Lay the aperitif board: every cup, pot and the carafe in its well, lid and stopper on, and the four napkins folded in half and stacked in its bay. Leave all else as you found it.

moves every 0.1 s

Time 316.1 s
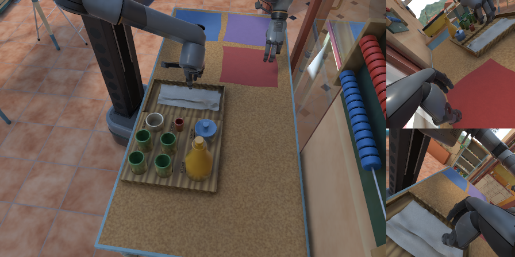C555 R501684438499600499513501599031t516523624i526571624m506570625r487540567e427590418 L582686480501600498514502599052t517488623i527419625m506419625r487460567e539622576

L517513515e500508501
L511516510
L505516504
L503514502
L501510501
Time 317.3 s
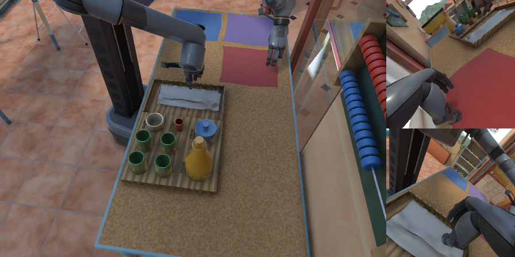C555 R501684438499600499513501599031t516523624i526571624m506570625r487540567e427590418 L586695483501600498514502599052t517488623i527419625m506419625r487460567e538627575

R497495492499502500500
R495493486498503499500
R493490481497504499500
R491488477496506500500
R489486474496507500500e478499499
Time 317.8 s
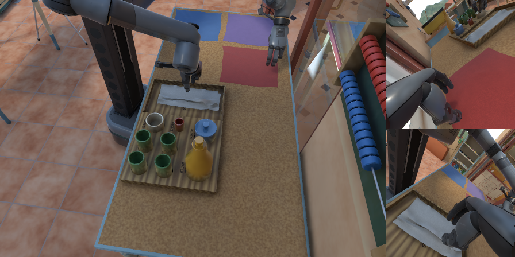C555 R498680429500600494520505598031t516523624i526571624m506570625r487540567e419591417 L586695483501600498514502599052t517488623i527419625m506419625r487460567e538627575

R486486473497508500500e475501499
R485486472497509500500e472506497
R484488473498509500500e470511497
R483491476499509500500e470515497 L500500500
R484495481500509500500e471521496
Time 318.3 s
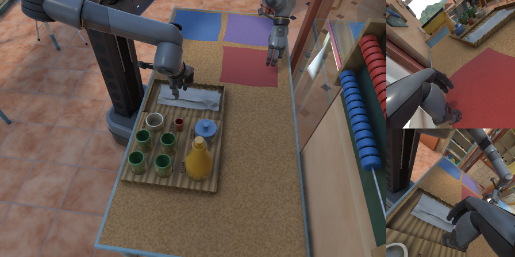C555 R490673414500600490537509593031t516523624i526571624m506570625r487540567e404595416 L586695483501600498514502599052t517488623i527419625m506419625r487460567e538628575

R487499487502509499500e474526495
R491502493503508499500e478532495
R497506500505506500500e485538494
R502510507506504501500e493542493
R510511515506502500500e501542493
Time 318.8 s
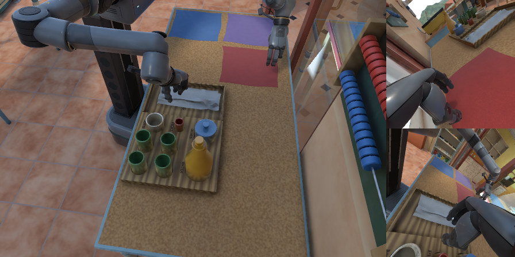C555 R486674411500600496548503587031t516523624i526571624m506570625r487540567e394614413 L586695483501600498514502599052t517488623i527419625m506419625r487460567e538628575

R516512523506500500500e507544493
R522510529506497500500e516544494
R527508535505495500500e525542495
R530505540504493500500e530539497
R530501544502492500500e534535499
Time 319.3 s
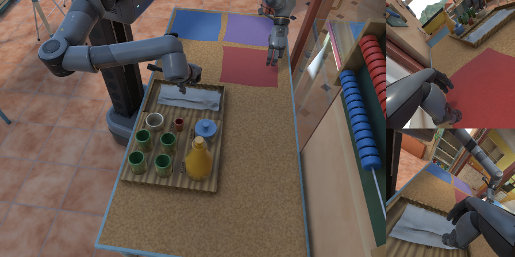C555 R498680428498600507543494590031t516523624i526571624m506570625r487540567e404637410 L586695483501600498514502599052t517488623i527419625m506419625r487460567e538627575

R530498546501491499500e537529501
R528495547500491499500e539523502
R525492546499490499500e539516503
R521491544498490499500e538513505
R518491541497491499500e535509506
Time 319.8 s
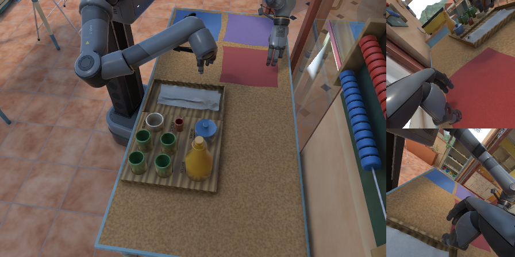C555 R513677453498600506526495596031t516523624i526571624m506570625r487540567e426649411 L587695483501600498514502599052t517488623i527419625m506419625r487460567e538627575

R515491536497492498500e531506506
R511491531497494498500e526504506
R508493525497495499500
R505495518498496499500
R503496512499497499500
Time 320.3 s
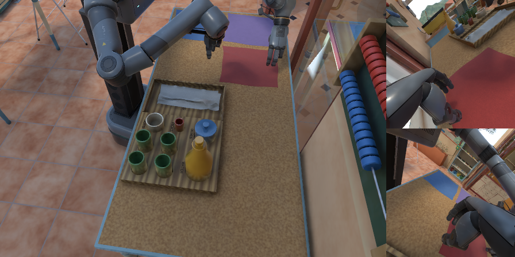C555 R519674468499600500515500599031t516523624i526571624m506570625r487540567e440651414 L587695483501600498514502599052t517488623i527419625m506419625r487460567e538628575

hold
hold
R500500500
hold
hold
R502501501t501495500i501505500m500506500
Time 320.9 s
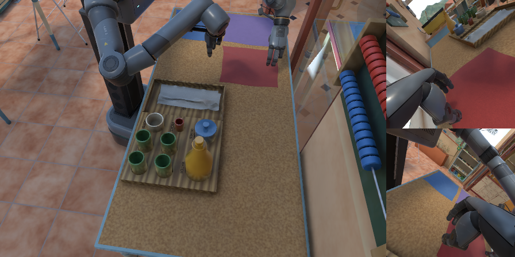C555 R519673469499600499514501599031t516523624i526571624m506570625r487540567e441651415 L586695483501600498514502599052t517488623i527419625m506419625r487460567e538628575

R504503503t501490500i501510500m500511500
R508505507t500491500
R513506510
R517508513
R520510516
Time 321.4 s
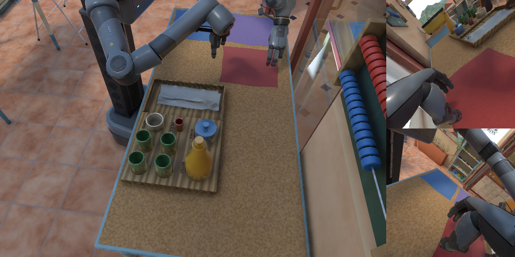C555 R525676473499600500514500599051t517513624i527580624m506581625r487540567e447652417 L586695483501600498514502599052t517488623i527419625m506419625r487460567e538628575

R524513520
R527515522500500499500
R529515522
R528516521501500499500
R523519518
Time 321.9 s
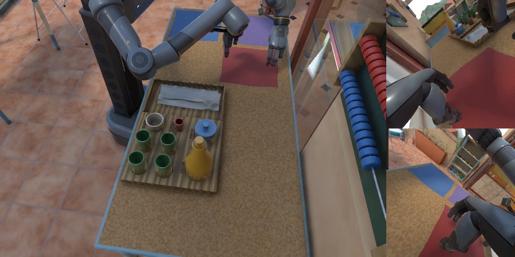C555 R538683484499600500514500599051t517513624i527580624m506581625r487540567e461655426 L587695483501600498514502599052t517488623i527419625m506419625r487460567e538628575

R518521514
R512521509
R507520505
R503518502
R501514502
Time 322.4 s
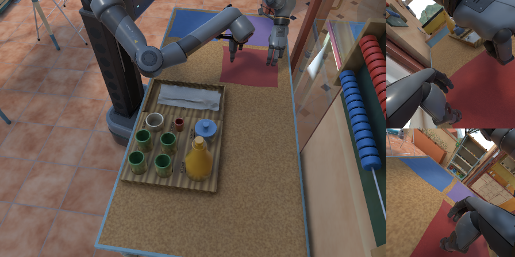C555 R546695489499600501514499599051t517513624i527580624m506581625r487540567e465658432 L587695483501600498514502599052t517488623i527419625m506419625r487460567e538628575

R500510501
R499506500
hold
hold
R500500500
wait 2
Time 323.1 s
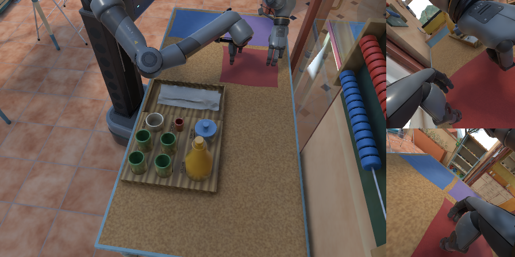C555 R546698489500600501514499599051t517513624i527580624m506581625r487540567e464660432 L586695483501600498514502599052t517488623i527419625m506419625r487460567e538628575

R500502500 L500502500
R500505501 L500505500
R500509502 L500509499501500500500
R500511502 L500513499
R500509501 L500514500
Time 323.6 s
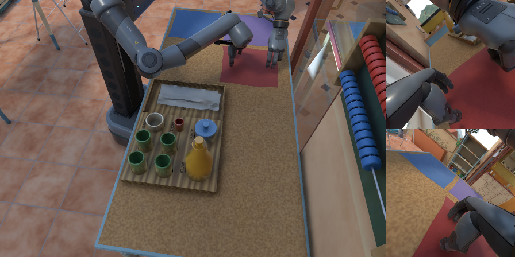C555 R546702490500600501514499599051t517513624i527580624m506581625r487540567e464661433 L587698483501600498514501599052t517488623i527419625m506419625r487460567e538630574

R500506501 L499512500
R500505501 L500508500
R500505500 L500505500
R500505500 L500504500
R500504500 L500505500
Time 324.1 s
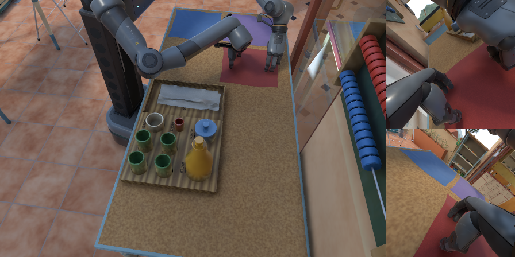C555 R546705490500600501514499599051t517513624i527580624m506581625r487540567e464662434 L587703483501600498514501599052t517488623i527419625m506419625r487460567e537632573

R499503500 L500505500
R499504500 L499504500
L500504500
hold
L500503500
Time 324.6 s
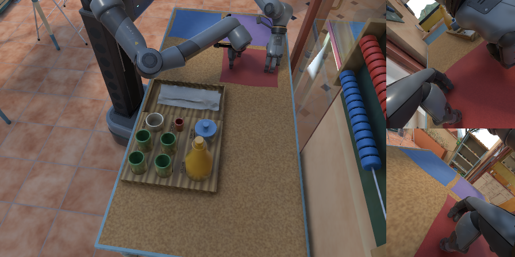C555 R546705490500600501514499599051t516513624i527580624m506581624r487540567e464662434 L586704483501600498514502599052t517488623i527419625m506419625r487460567e537633572

Rt501500500
Lt499499500
hold
Rt502508500i499493500m500493500
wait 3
Lm500499500
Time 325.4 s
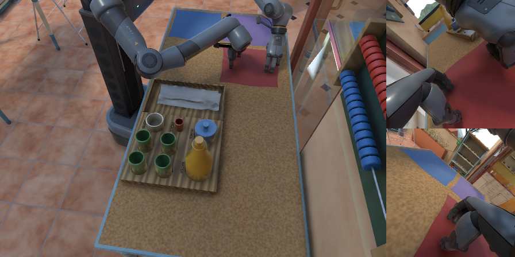C555 R546705490500600500514500599043t517515624i526574624m506574624r487540567e464662434 L586704483501600498514501599052t517488623i527419625m506419624r487460567e537633572

hold
Lt499498500
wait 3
Lt500495500i499508500m500508500
Lt501487500
hold
hold
L500504499
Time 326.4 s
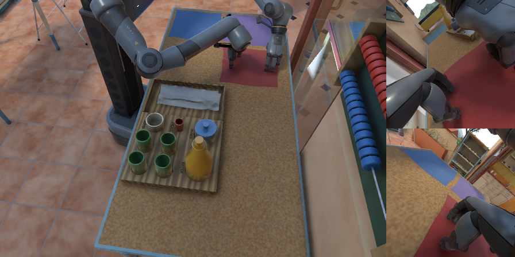C555 R546705490500600500514500599043t517515624i526574624m506574624r487540567e464662434 L587704483501600499514501599039t517482624i526427625m506427624r487460567e537633572

hold
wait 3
Rt502512500i499493500m500493500
hold
hold
hold
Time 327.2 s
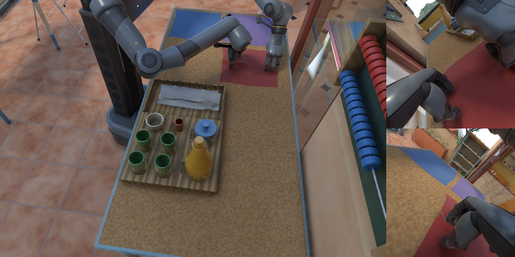C555 R546705490500600500514500599033t517517625i525567624m506567624r487540567e464662434 L586704483501600499514501599039t517482624i526427625m506427624r487460567e537633572

Rt504518497
Rt505525495
Rt506531492
Rt502510498
R500503500501500500500t499491503
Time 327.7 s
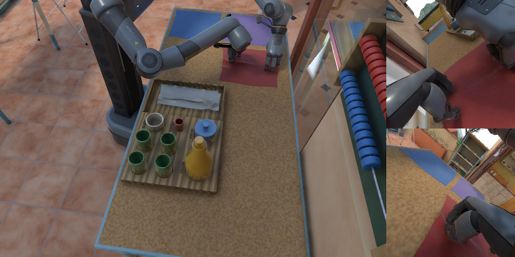C555 R546705490500600501514499599007t522542620i525565624m506566624r487540567e464662434 L587704483501600499514501599038t517482624i526427625m506427624r487460567e537633572

Rt497484505
Rt498488503
hold
Rt499492501 Lt500495499i499506500m500506500
Lt502486499
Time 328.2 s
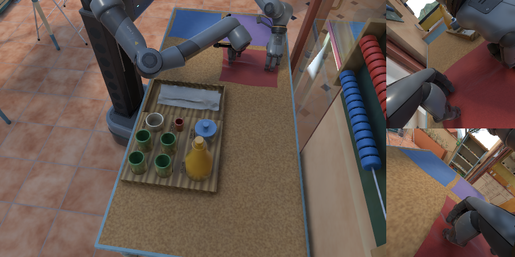C555 R546705491500600501514499599017t520532623i525565624m506567624r487540567e464662434 L587704483501600499514501599035t517481624i526430625m506430624r487460567e537633572

Lt502485499
hold
hold
hold
hold
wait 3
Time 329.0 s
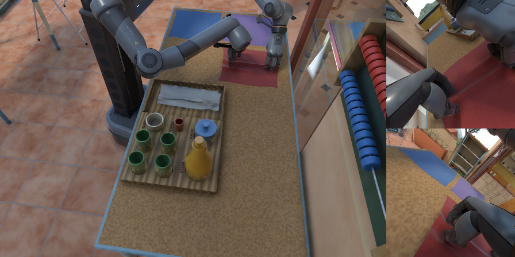C555 R546705491500600501514499599019t520531623i525566624m506567624r487540567e464662434 L587704484501600499514501599025t518474624i525433625m506433624r487460567e537633572

R500500498 L499500498
R500496498 L499497498
R501493498 L501493499
R500491500 L500491500
L499494500
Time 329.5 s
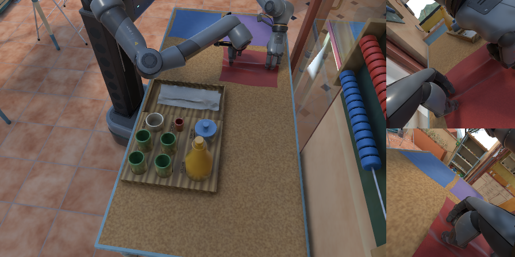C555 R546702490500600501514499599024t519526624i525566624m506567624r487540567e464661433 L586702483501600499515501599017t519467623i525433625m506433624r487460567e538632573

R500498501 L500498501
Le501497499
hold
hold
Rt497497500i500504500m500503500 L499500500t497508500i500499500m500499500
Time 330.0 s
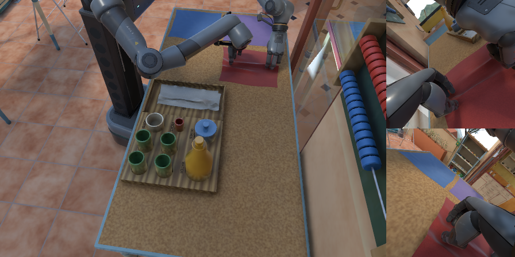C555 R546702490500600501514499599024t519526624i525567624m506567624r487540567e464661433 L587702483501600498514501599017t519467623i525433625m506433624r487460567e538631573

Rt497492500i501509500m500509500 Lt497514500i501494500m500493500
Rt498487500i501514500m500514500 Lt498517500i501488500m500488500
Rt500483500i502516500m500516500 Lt500518500i501484500m500484500
Rt500482500i502517500m500517500 Lt500518500i502483500m500483500
Rt500482500i502516500m500517500 Lt500518500i502483500m500483500
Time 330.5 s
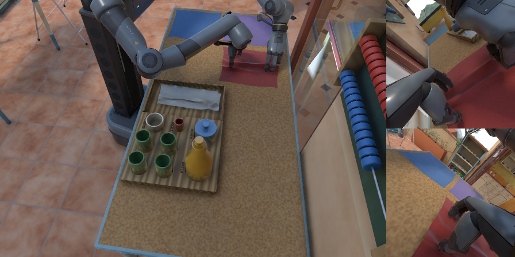C555 R546702491500600501514499599068t517505624i527590625m506589625r487540567e464661433 L586702483501600498514501599064t517493623i527412625m506412625r487460567e538631573

Ri501512500m500512500 Lt500515500i501486500m500486500
Lt500509500i501492500m500492500
Rt500498500i500502500
hold
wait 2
L500501498t500498500i500502500
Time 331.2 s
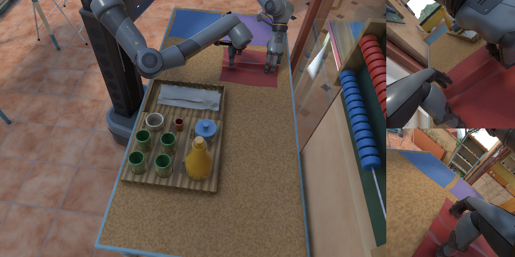C555 R546702491500600501514499599087t517495624i528598625m506598624r487540567e464661433 L586702483501600498514501599087t517505623i528402625m506402625r487460567e538631573

L500502496501500500500t500489502i500504501m500505500r500500499
L499502496t500498500i500501500m500502500
L499502496t500494501i500502500m500503500
L500504498t501482500i499509501m500508500r500500498
L500506500t500502500i500499500m500501500r500500501
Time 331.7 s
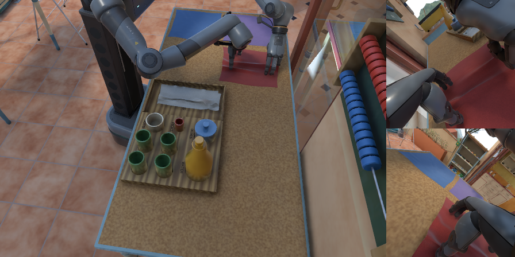C555 R546702490500600501514499599087t517495624i528598625m506598624r487540567e464661433 L586703481501600499514501599064t517490625i528409626m506409625r487460565e537632571

L499506500t500508499i500498499m500498500r500500501
L499504500
L499503500m500497500
Lt500502499
R500500499 Lm500496500
hold
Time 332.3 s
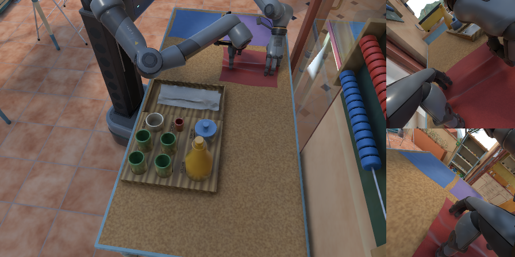C555 R546702490500600501514499599087t517495624i528598625m506598624r487540567e464661433 L586705482501600499514501599079t517502623i528405625m506407624r487460567e537633571

hold
Lm500495500
Lt501491500i499508500m500507500
Lt502490500i499509500m500508500
Lt501492500i499508500
Lt501495500
L500503501t501493500
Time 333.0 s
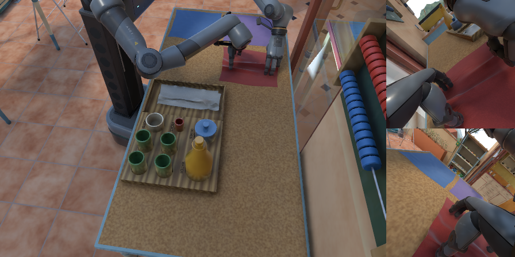C555 R546702490500600501514499599087t517495624i528598625m506598624r487540567e464661433 L586705481501600499514501599064t518493623i527413625m506412624r487460567e537633570

Lt501492500
Lt501491501
hold
Lt501494501
Lt500497500
Lt500501500
Lt500503499
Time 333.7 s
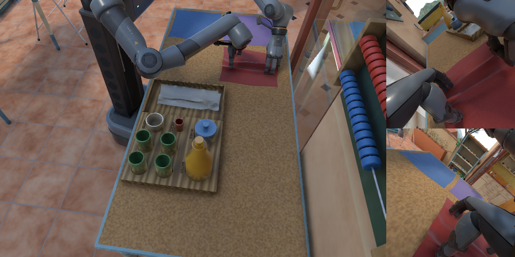C555 R546702490500600501514499599087t517495624i528598625m506598624r487540567e464661433 L586704481501600500514500599058t518489624i527415625m506414624r487460567e537633570

Lt500504499
Lt500502499
Lt500503499
L500503501501500500500t500501500
hold
Lt500499500
Lt500499500
hold
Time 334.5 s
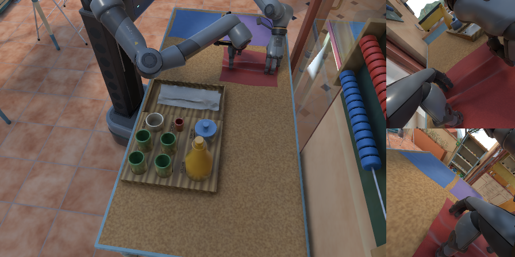C555 R546702490500600501514499599087t517495624i528598625m506598624r487540567e464661433 L586705481501600499514501599060t518492623i527415625m506415624r487460567e537633570

Lt501491500i499508500m500508500
Li499509500m500509500
hold
hold
Lt500498501
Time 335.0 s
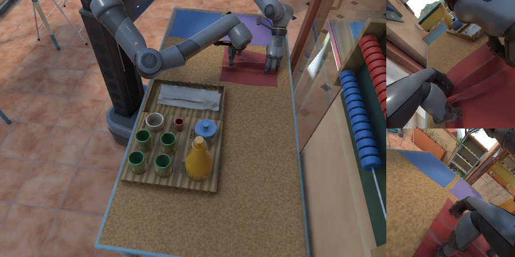C555 R546702490500600501514499599087t517495624i528598625m506598624r487540567e464661433 L586704481501600499514501599046t519484623i527418625m506424624r487460567e537633570

hold
hold
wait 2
Lt500501500
Lt500502499
Lt500503499
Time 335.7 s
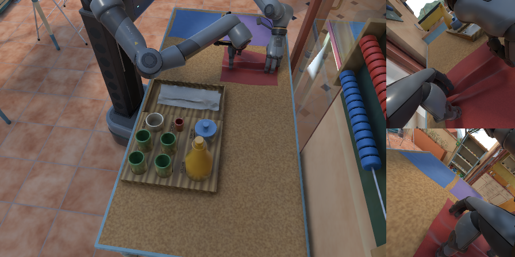C555 R546702490500600501514499599087t517495624i528598625m506598624r487540567e464661433 L586704481501600499514500599043t519482624i526422625m506424624r487460567e537633570

hold
Lt500500501
Lt501495501i499507500m500508501
Lt501491500i499510500
Lt502484499m500506500
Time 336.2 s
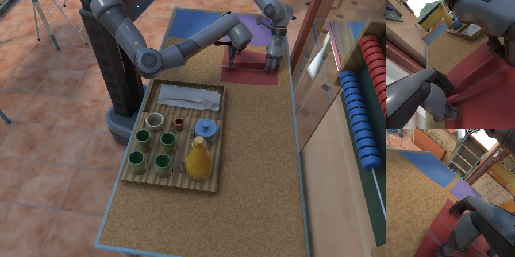C555 R546702490500600501514499599087t517495624i528598625m506598624r487540567e464661433 L586704481501600499514501599041t520483624i526424625m506428625r487460567e537633570

L500504501t502485499
Lt501496500
Lt499503501
Lt499506500
hold
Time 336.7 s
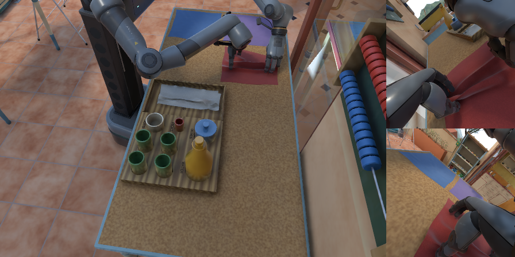C555 R546702490500600501514499599087t517495624i528598625m506598624r487540567e464661433 L586704481501600499514501599026t521472624i526428625m506432625r487460567e537633570

hold
hold
hold
Lt501492501i499509500m500508500
hold
Lt501494500i499510499
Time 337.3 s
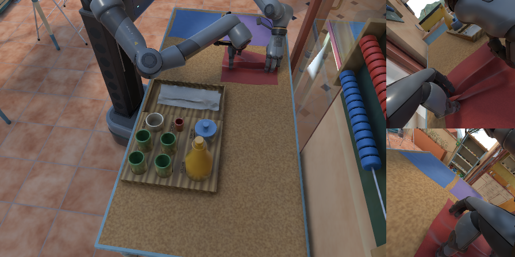C555 R546702490500600501514499599087t517495624i528598625m506598624r487540567e464661433 L586704480501600499514501599022t521471624i526429626m506436625r487460567e537633570

Li499510499
hold
hold
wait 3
L501503504
L501502504
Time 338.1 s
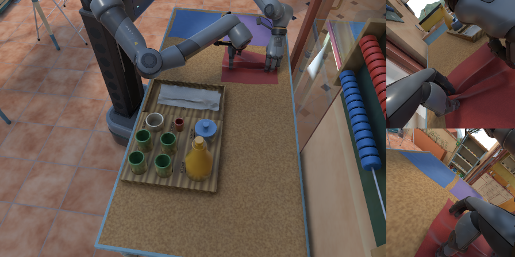C555 R546702490500600501514499599087t517495624i528598625m506598624r487540567e464661433 L586704480501600499514501599015t522467624i525433626m506440625r487460567e537633570

L501501503
hold
Li500503499
hold
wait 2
Lt501493499i500504499m500506497
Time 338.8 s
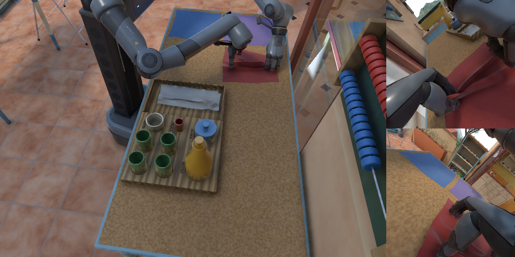C555 R546702490500600501514499599087t517495624i528598625m506598624r487540567e464661433 L586704482501600500514500599011t522467624i525439625m506440624r487460567e537633570

Lt501492499i499507498
Lt501492499i499507498m500506497
Lt501494499i499507498m500505498
Li499507497m500505498
hold
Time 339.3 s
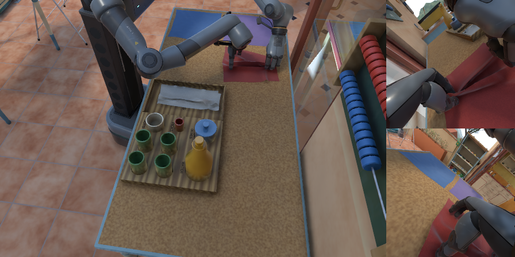C555 R546702490500600501514499599087t517495624i528598625m506598624r487540567e464661433 L586704482501600500514500599000t523461623i524444623m506449620r487460567e537633570

hold
hold
Lm500501500
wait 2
L500498500
L500496500
L500492501
L500489502
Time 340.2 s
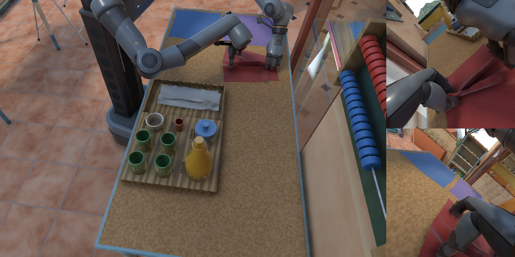C555 R546702490500600501514499599087t517495624i528598625m506598624r487540567e464661433 L586703481501600500514500599000t523461623i524445623m506451620r487460567e537632571

L501487502
L500487502
L500488502
L500489502
L500491501e501492501
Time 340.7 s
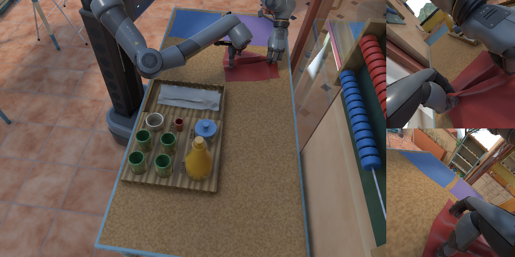C555 R546702490500600501514499599087t517495624i528598625m506598624r487540567e464661433 L586697483501600500514500599000t523461623i524445623m506451620r487460567e538629574

L500494501
L500497501
hold
hold
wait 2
R501500500i500499500m500499500
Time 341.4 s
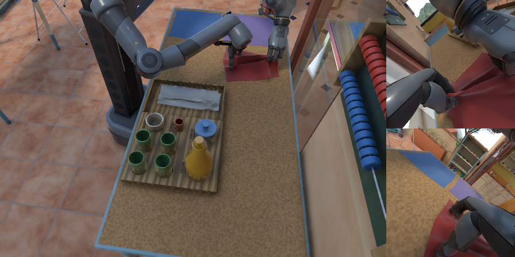C555 R546702490500600501514499599087t517495624i528598625m506598624r487540567e464661433 L586694483501600500514500599000t523461623i524445623m506451620r487460567e538627574

R502500499500499500500t500510501i500495501m500495500r500500498
R503500499500497500500t500501500i500498500m500498500r500500499
R503500499500495500500t500507501i500496500m500496500
R503500498500495500500t501519501i499490501m500490500r500500498
R503500498500496500500t500501500i500499500m500499500r500500501
